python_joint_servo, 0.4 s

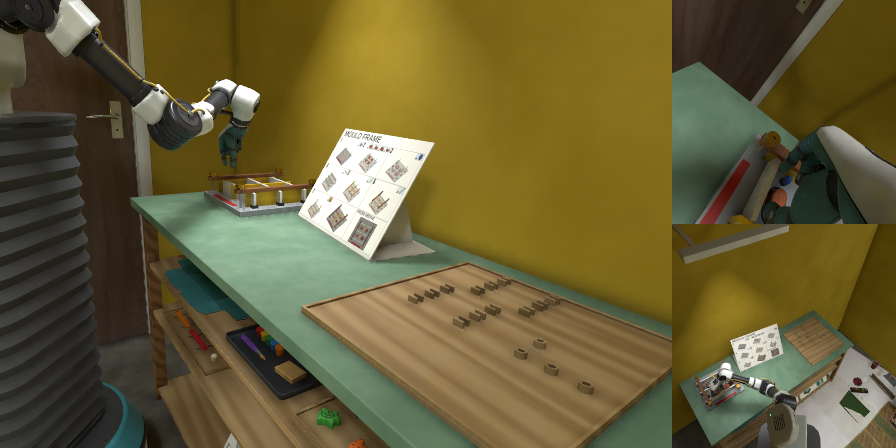R joints 23 36 88 61 -83 -42, 515 -375 916, 0 -1 -100, 72 69 0, 22, tips 15 21 124, 15 73 126, 6 44 74, -10 40 66, -21 39 60. Torso joints 395. Base. Camera -873 -872 1126, 96 9 -27, 11 -99 5
arm.servo_j([0.400, 0.633, 1.542, 1.059, -1.446, -0.730])
arm.gripper.move(0.022)
arm.move_thumb(0.015, 0.021, 0.124)
arm.move_index(0.015, 0.073, 0.126)
arm.move_middle(0.006, 0.044, 0.074)
arm.move_ring(-0.010, 0.040, 0.066)
arm.move_little(-0.021, 0.039, 0.060)
torso.move(0.395)
base.move(0.000, 0.000, 0.000)

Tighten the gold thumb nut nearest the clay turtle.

arm.servo_j([0.437, 0.614, 1.475, 1.051, -1.449, -0.767])
arm.gripper.move(0.021)
arm.move_thumb(0.015, 0.022, 0.124)
arm.move_index(0.015, 0.072, 0.126)
arm.move_middle(0.006, 0.043, 0.075)
base.move(-0.060, 0.008, -0.167)
